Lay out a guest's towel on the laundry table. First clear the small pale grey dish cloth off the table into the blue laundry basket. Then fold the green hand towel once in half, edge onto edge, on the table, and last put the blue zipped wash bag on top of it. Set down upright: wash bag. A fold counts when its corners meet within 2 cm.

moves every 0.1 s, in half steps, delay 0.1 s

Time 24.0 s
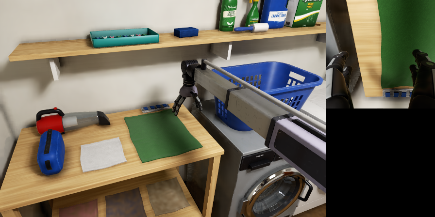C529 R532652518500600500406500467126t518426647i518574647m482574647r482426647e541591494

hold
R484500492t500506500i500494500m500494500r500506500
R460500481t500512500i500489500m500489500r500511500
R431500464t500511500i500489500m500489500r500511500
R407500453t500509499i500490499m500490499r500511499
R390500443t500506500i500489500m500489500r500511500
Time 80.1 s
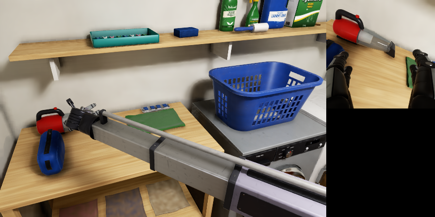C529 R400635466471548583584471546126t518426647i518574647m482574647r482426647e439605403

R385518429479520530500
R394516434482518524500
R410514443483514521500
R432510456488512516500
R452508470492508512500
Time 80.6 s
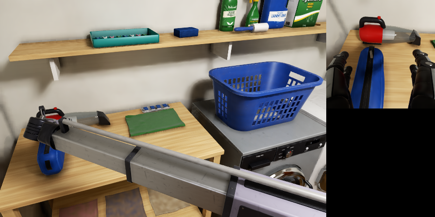C529 R375639450473555579594497535126t518426647i518574647m482574647r482426647e414605391

R475504483495504506500
hold
hold
hold
hold
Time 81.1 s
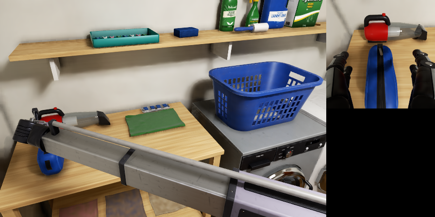C529 R371639448473556578594500533126t518426647i518574647m482574647r482426647e411605390

hold
R501500503
hold
hold
hold
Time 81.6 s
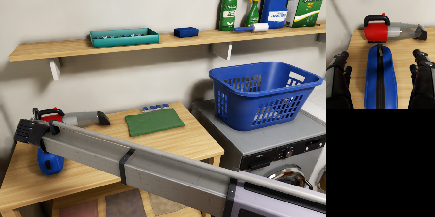C529 R372639448472556578594500533126t518426647i518574647m482574647r482426647e411605390

R500514500493500497500
R500530500483500494500
R499546502473500491500
R498556499466500488500
R498560499460500485500
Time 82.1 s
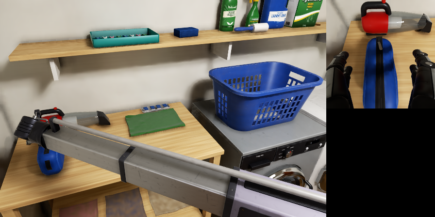C529 R372648448476570568594500533126t518426647i518574647m482574647r482426647e409605396

R498558499459500484500
R500554500457500484500
R500548500456498485500
R498542499458498486500
R499534502459500484500
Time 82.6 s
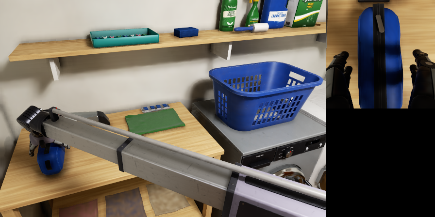C529 R372662447487592537594500534126t518426647i518574647m482574647r482426647e402605413

R499524502462500486500
R499516502466500488500
R499510502473500491500
R499506502481500493500
R500504500
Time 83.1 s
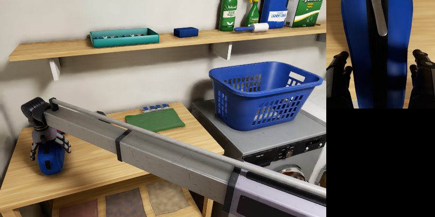C529 R372666447496599511594500534126t518426647i518574647m482574647r482426647e396605427

hold
hold
hold
hold
hold
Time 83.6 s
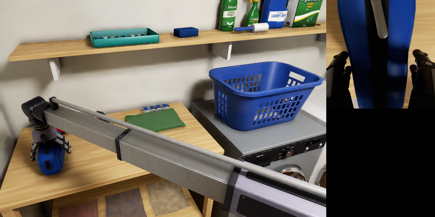C529 R372666447496599510594500534126t518426647i518574647m482574647r482426647e396605428

R498500499
R499500497
hold
hold
hold
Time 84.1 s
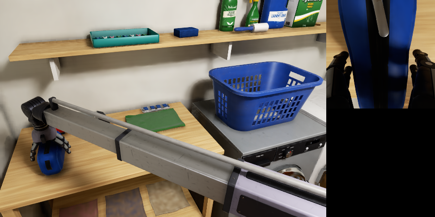C529 R372666446496599510594500534126t518426647i518574647m482574647r482426647e396605428

Rt501505500i500495500m500495500r500505500
hold
Rt500504499r500504499
Rt500503499i500497499m500497499r500504499
Rt500503500i500496500m500497500r500505500
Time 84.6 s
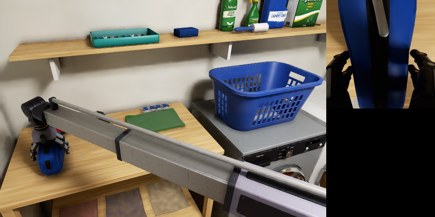C529 R372666446496599510594500534120t518432647i518568647m482568647r482433646e396605428

Rt500503500i500496499m500496499r500506500
Rt500503500i500496500m500496500r500506500
Rt500503500i500496500m500496500r500506500
Rt500503500i500495500m500495500r500506500
Rt500503500i500495500r500506500
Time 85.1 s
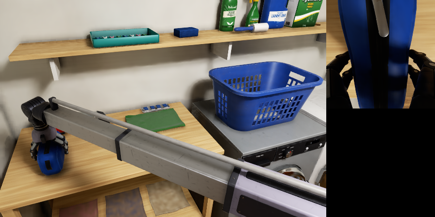C529 R372666446496599510594500534108t519437647i518562647m482562647r482442646e396605428

Rt500503500i500495500m500496500r500506500
Rt500503500i500495500m500495500r500506500
Rt500504500i500495500m500495500r500506500
Rt500504500i500495500m500495500r500501500
Rt500504500i500495500m500495500
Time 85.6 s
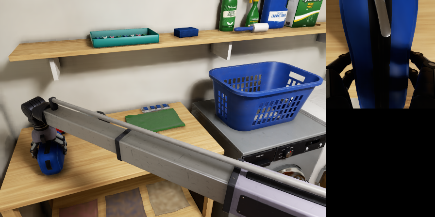C529 R372666446496599510594500534096t519443647i518555646m482555647r482447646e396605428

Rt500504500i500499500m500495500
Rt500506501i500491501m500491501r500512501
Rt500518500i500473499m500474499r500530498
Rt500531498i500456493m500457494r500546492
Rt500533496i500453490m500453491r500549489
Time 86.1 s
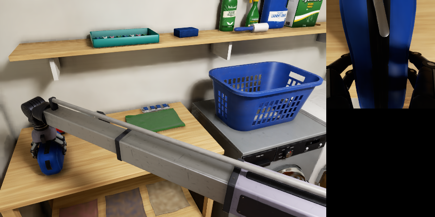C529 R372666446496599510594500534087t519447647i518550647m482550647r482451647e396605428

hold
Rt500528497i500458491
Rm500462491
Rm500465492
hold
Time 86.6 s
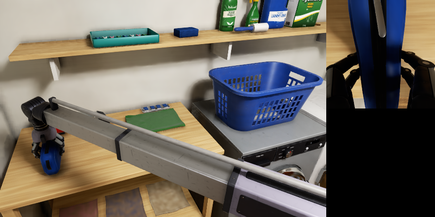C529 R372667446497599510594500534062t518459647i518537647m482537647r482462646e396605428

hold
hold
hold
hold
R500494500
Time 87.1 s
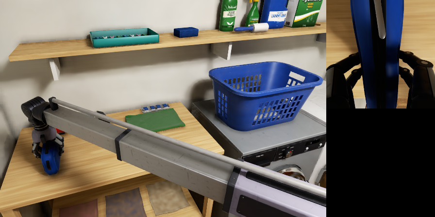C529 R372667446497599510594500534059t518461647i518535647m482535647r482464646e396605428

R500480500e500482500
R500464500e500466500
R501450498e501456498
R501444498e501454498
R501450498e501454498
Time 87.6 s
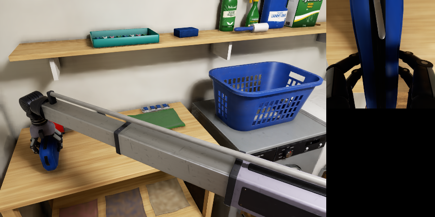C529 R372658446496599510594500534058t518461647i518535647m482535647r482464646e396597428

R500462500e500464500
Re501484503
hold
hold
hold
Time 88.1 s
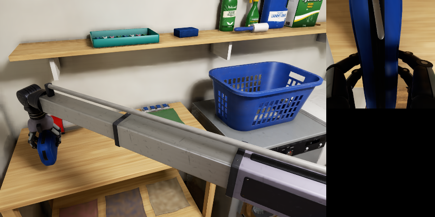C529 R372653446496599510594500534057t518461647i518535647m482535647r482464646e396592428

hold
R522498515500492500500i500471492r500533491
R542498532500484500500
R567498550498476499500
R580500559498470499500
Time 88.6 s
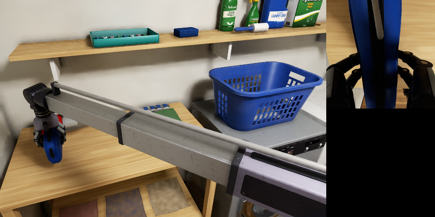C529 R379653452496600509590500543057t518461647i518534647m482535647r482464646e403592433

R591500568498466499500
R596500573499464497500
R599500575499462497500
R599500572500462500500
R599500572500464500500
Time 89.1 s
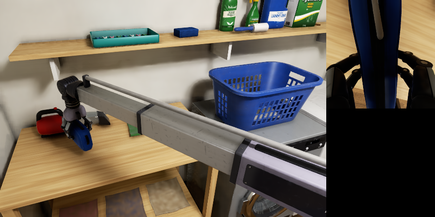C529 R404653470494600506572500570057t518462647i518534647m482535647r482465646e427592451

R598500574500464500500
R597500576500462500500
R596500573500462500500
R599498575501462498500
R599498572500464500500
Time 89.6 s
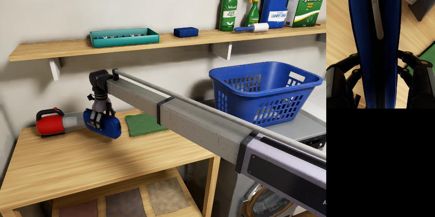C529 R429653489493600504545500590057t518462647i518534647m482535647r482465646e451592469

R598498574500464500500
R599498575500462500500
R598498574500462500500
R597500571500464500500
R598500574499462502500m499471492
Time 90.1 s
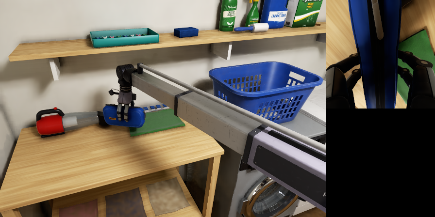C529 R454653508492600501513500599057t518462647i518534647m482535647r482465646e474592488

R598500574499462502500m499471492
R596500573501464503500
R597500571502464501500
R590498566502466501500
R573498555499470502500m499471492
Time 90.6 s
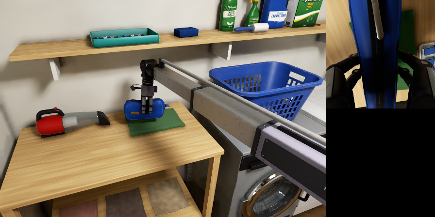C529 R479653527491600498480500598057t518462647i518534647m482535647r482465646e497592506

R555498542499478502500m499471492
R542498532500484500500i499471491m499471492r499533490
R520498514i499471491m499471492r499533490
Ri499471492m499471492r499533491
R500500500i499471492m499471492r499532491
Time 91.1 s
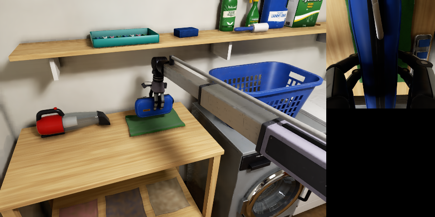C529 R488653533491599496468500595057t518462647i518534647m482535647r482465646e505592513

Ri499471492m499471492r499533491
hold
hold
hold
hold
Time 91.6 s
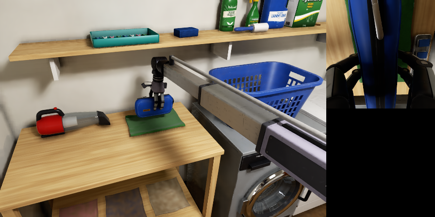C529 R488653533491600497468500595057t518462647i518534647m482535647r482465646e505592513

R500502500
hold
R501504498
R501504498
R501504498
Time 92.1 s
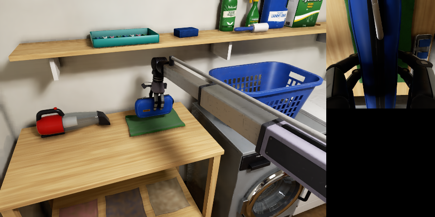C529 R488654533491600497468500595057t518462647i518534647m482535647r482465646e505593513

R500506500e504508502
R500506500e502510501
R500508500e504510502
R500508500e503510499
R500508500e503512499
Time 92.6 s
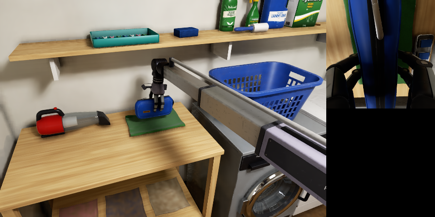C529 R488656533491599497468500595057t518462647i518534647m482535647r482465646e505595513

R500508500e504512500
R501508498e504512500
R501510498e504512500
R500510500e504514500
R500510500e504514502
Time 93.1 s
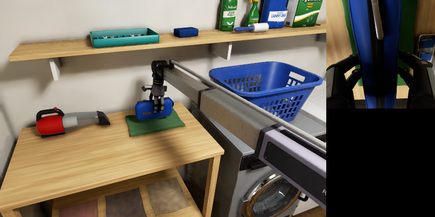C529 R488659533491599497468500595057t518462647i518534647m482535647r482465646e505597513

R500510500i499471491m499471492r499533490e504512500
R501510498e503514499
R500510500e503512499
R500510500i499471491m499471492r499533490e503512499
R500508500i499471491m499471492r499533490e503512499
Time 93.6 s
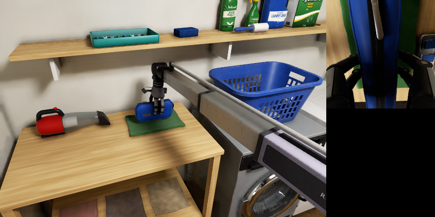C529 R488662533491600497468500595057t518462647i518534647m482535647r482465646e505600513

R501508498i499471491m499471492r499533490e504512500
R501508498i499471491m499471492r499533490e504512500
R500508500i499471491m499471492r499533490e503512499
R500508500i499471491m499471492r499533490e502510501
R500506500i499471491m499471492r499533490e503510499
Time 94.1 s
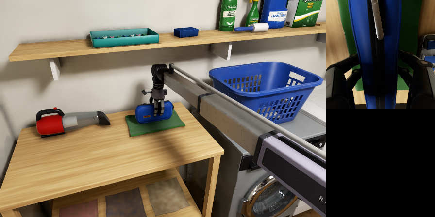C529 R488664533491600497468500595057t518462647i518534647m482535647r482465646e505603513

R500506500i499471491m499471492r499533490e503510499
R500506500i499471491m499471492r499533490e503508499
Ri499471491m499471492r499533490e503508499
R500498500i499471491m499471492r499533490
R500496500i499471491m499471492r499533490
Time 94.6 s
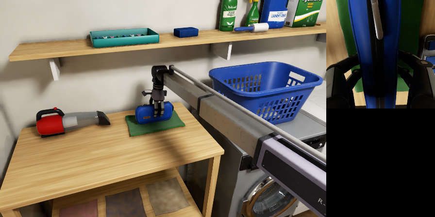C529 R488665533491600497468500595057t518462647i518534647m482535647r482465646e505604513

Ri499471491m499472492r499533490
Ri499471491m499472492r499533490
Ri499471491m499472492r499533490
R500500500t501514498i499475494m499475494r499528493
Rt500506499i499489498m499489498r499512498
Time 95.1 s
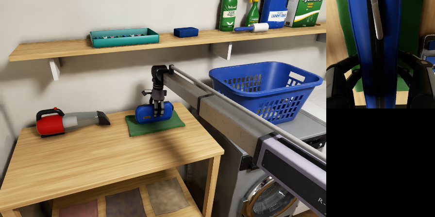C529 R488665533491600497468500595057t518462647i518534647m482535647r482465646e505603513

Rt500499500i500501500m500501500r500500501
Rt500499500i500501500m500501500r500499500
Rt500499500i500501500m500501500r500499500
Rt500499500i500501500m500501500r500499500
Rt500497500i500503500m500503500r500497500
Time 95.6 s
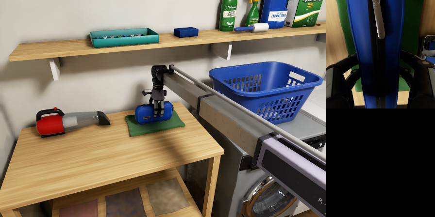C529 R488665533491600497468500595064t518458647i518538647m482539647r482460647e505603513

Rt500491500i500511500m500511500r500490500
Rt500484499i500517499m500517499r500484499
R502502501t500480498i500519499m500520499r500479499
Rt500484499i500518499m500518499r500482499
Rt500485500i500517500m500516500r500484500
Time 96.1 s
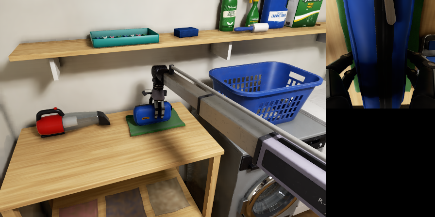C529 R488665533491599497468500595107t518436646i518559647m482560647r482438646e505604513

R500498500t500497501
R500486500t500497500e500486500
R500470500e500470500
R500454500t500498500e500458500
R500446500e502454501
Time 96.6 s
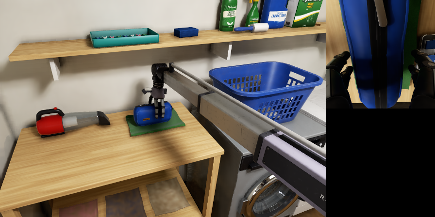C529 R488660533491599497468500595126t518429646i518571647m482571647r482429647e505598513

R500444500e502454501
R500450500e500454500
R500464500e498464499
R500482500
hold
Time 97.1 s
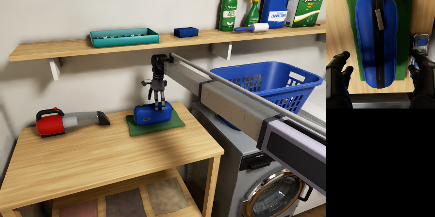C529 R488650533491599497468500595126t518429647i518571647m482570647r482429647e505588513

hold
hold
hold
R500500496510500503500
R502500492521500503500
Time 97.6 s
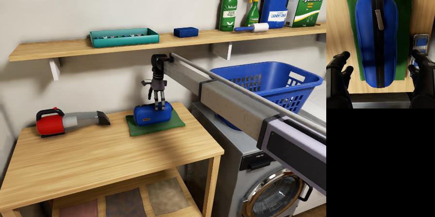C529 R488650533490599499468498595126t518429647i518571647m482570647r482429647e506589512

R505494485531502504500
R506488483539502503500
R506482478544502506500
R507474472546502507500
R515470454541502507500
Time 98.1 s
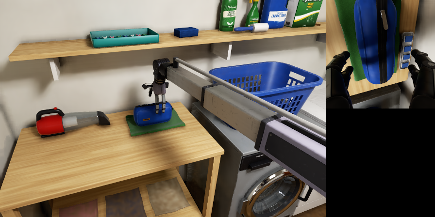C529 R489646529486594532471466589126t518429647i518571647m482570647r482429647e510588488

R524472432535502506500
R529478412524502505500
R532484402515500505500
R535490399512500503500
R534490401510500503500
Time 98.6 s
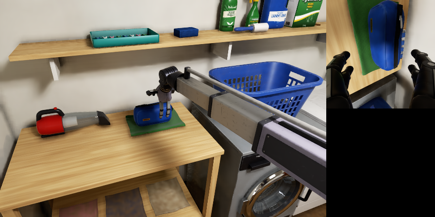C529 R497641508483584551473446580126t518429647i518571647m482570647r482429647e520589455

R531490408507500503500
R527490420505500503500
R521494437505500503500
R514496458
R508498479
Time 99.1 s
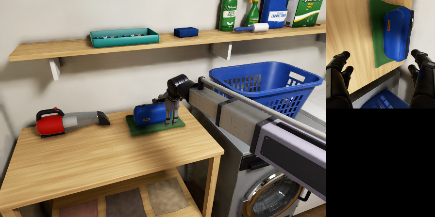C529 R503638489481581556475441577126t518429647i518571647m482570647r482429647e528589434

hold
hold
hold
hold
hold
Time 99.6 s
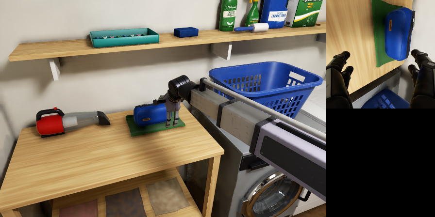C529 R503638488481581555475441577126t518429647i518571647m482570647r482429647e529588433

hold
hold
hold
hold
hold
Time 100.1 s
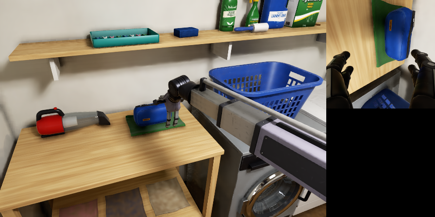C529 R503638489481581555475441577126t518429647i518571647m482570647r482429647e529588433

hold
hold
hold
hold
hold
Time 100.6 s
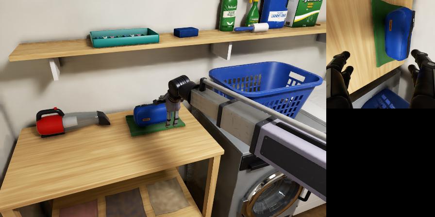C529 R503638489481581555475441577126t518429647i518571647m482570647r482429647e529588433

hold
hold
hold
hold
hold
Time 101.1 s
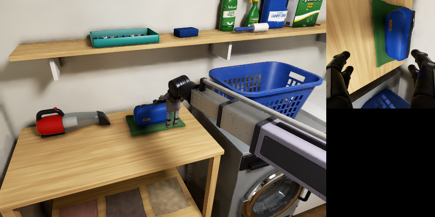C529 R503638488481581555475441577126t518429647i518571647m482570647r482429647e529588433

done
